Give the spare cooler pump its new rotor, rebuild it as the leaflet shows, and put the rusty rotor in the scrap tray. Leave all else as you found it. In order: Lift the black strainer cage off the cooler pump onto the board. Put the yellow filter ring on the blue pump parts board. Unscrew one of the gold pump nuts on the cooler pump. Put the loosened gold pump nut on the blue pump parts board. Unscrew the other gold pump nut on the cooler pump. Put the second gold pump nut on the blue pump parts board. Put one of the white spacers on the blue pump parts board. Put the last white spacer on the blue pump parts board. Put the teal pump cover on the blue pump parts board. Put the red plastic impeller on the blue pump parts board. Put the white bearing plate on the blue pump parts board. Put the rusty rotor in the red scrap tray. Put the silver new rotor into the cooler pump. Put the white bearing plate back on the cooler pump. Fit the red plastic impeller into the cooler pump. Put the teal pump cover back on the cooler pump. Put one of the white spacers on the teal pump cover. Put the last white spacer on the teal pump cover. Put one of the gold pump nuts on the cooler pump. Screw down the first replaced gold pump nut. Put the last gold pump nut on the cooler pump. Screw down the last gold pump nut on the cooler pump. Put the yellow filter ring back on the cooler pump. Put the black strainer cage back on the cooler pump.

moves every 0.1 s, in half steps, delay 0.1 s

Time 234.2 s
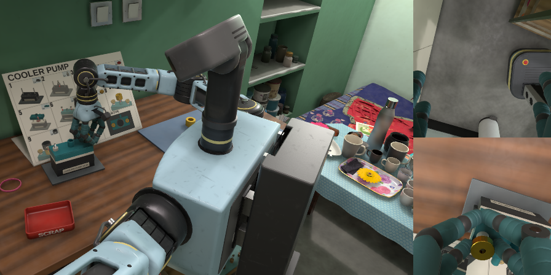C533 R428675499500600501447501415000t518494630i519505630m481518631r481483631e502629514 L401648327500600500544500590112t519566631i519434631m481434631r481566631e470592291

R507498509500442500500
R507498511501442498500
R505500510501442498500
R505500510500442500500
R502500511500442500500
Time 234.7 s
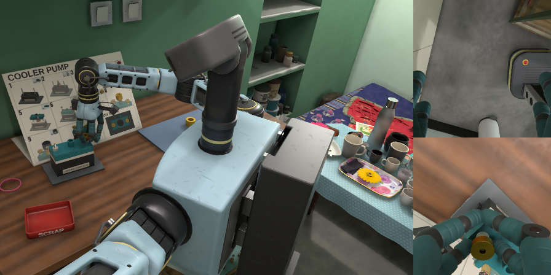C533 R429675502501600501490501401000t518494630i519505630m481518631r481483631e503629515 L401648327500600500544500590112t519566631i519434631m481434631r481566631e470592291

R502498511500440500500
R500498511502440501500
R500498511502442501500
R500498511500442500500
R499498510500442500500
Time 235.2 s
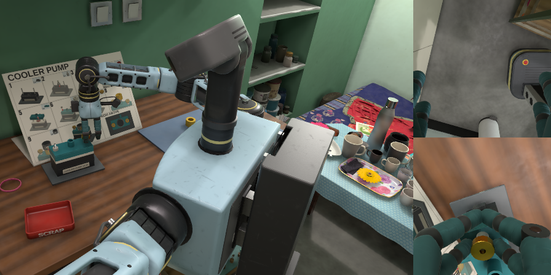C533 R428675504500600501535501406000t518494630i519505630m481518631r481483631e503628515 L401648327500600500544500590112t519566631i519434631m481434631r481566631e470592291

R499498510500440500500
R497498509500440500500
R497498509500442500500
R495498507499442502500
R495500507499442502500
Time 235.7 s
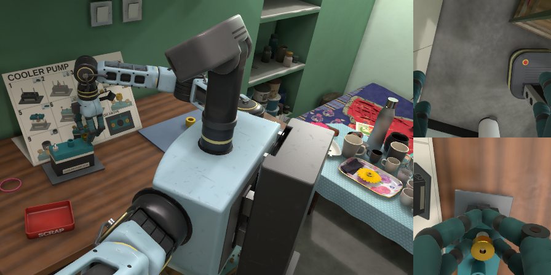C533 R427675506500600501573500432000t518494630i519505630m481518631r481483631e502627515 L401648327500600500544500590112t519566631i519434631m481434631r481566631e470592291

R495500507500442500500
R495498507502442501500
R494498506502442501500
R494498506500440500500
R494498504500440500500
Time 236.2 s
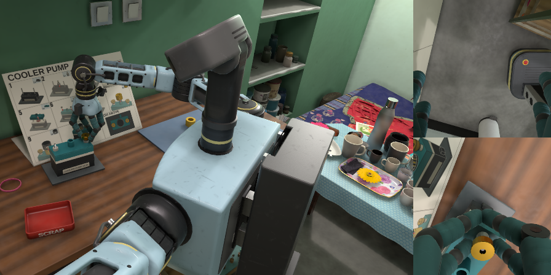C533 R425675507500600501596500471000t518494630i519505630m481518631r481483631e501627514 L401648327500600500544500590112t519566631i519434631m481434631r481566631e470592291

R492500504499440502500
R493500502499442502500
R493498502499442502500
R493498502500442500500
R492498499500442500500
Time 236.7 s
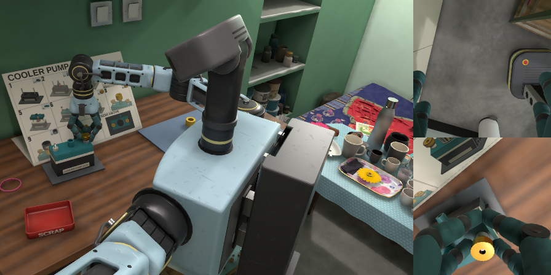C533 R423675507500600500599500512000t518494630i519505630m481518631r481483631e499626513 L401648327500600500544500590112t519566631i519434631m481434631r481566631e470592291

R492498497500442500500
R492498497499440502500
R492498497499440502500
R495498496500440500500
R495500496500444500500
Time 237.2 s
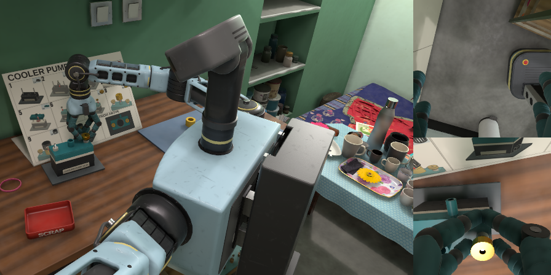C533 R420675506500600500581500559000t518494630i519505630m481518631r481483631e497626511 L401648327500600500544500590112t519566631i519434631m481434631r481566631e470592291

R497500497500454500500
R499498497499466502500
R500496500
R502494501
R501494503500498500500
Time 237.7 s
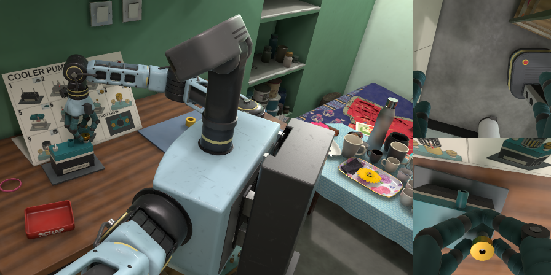C533 R419674505500600500561500579000t518494630i519505630m481518631r481483631e496626510 L401648327500600500544500590112t519566631i519434631m481434631r481566631e470592291

hold
hold
hold
hold
R504500501500500500500
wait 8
Rt500504498i500491495m500487496r500513495
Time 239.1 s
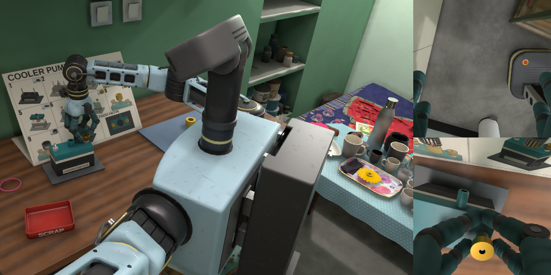C533 R419675505500600500560500580000t518494630i519505630m481517631r481483631e496625510 L401648327500600500544500590112t519566631i519434631m481434631r481566631e470592291

Rt500492500i500506499m500498498r500503498
Rt500482501i500518501m500507500r500493500
Rt500481501i500520501m500509500r500492500
Rm500509500r500492500
Rm500505500r500495500
Rr500498500
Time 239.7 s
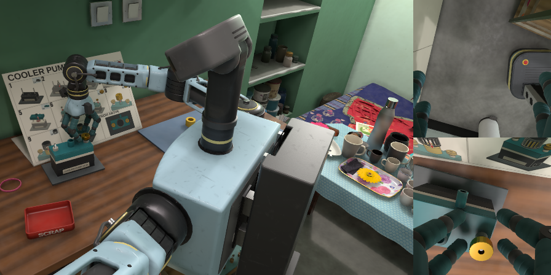C533 R419675505500600500561500580031t518476631i519523631m481525631r481475631e496625510 L401648327500600500544500590112t519566631i519434631m481434631r481566631e470592291

hold
R504498501499516502500m500499500
R506494506501536503500
R509494510502566501500
R515496512500590500500
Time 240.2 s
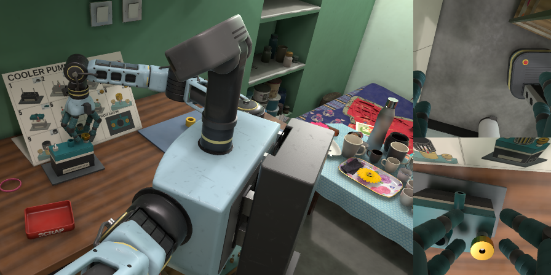C533 R420674506499600500571500571036t518474631i519526631m481526631r481473631e496625511 L401648327500600500544500590112t519566631i519434631m481434631r481566631e470592291

R518500509500604500500
R521500505500610500500
R522500504500612500500
R521500501499612502500
R520500498500612500500
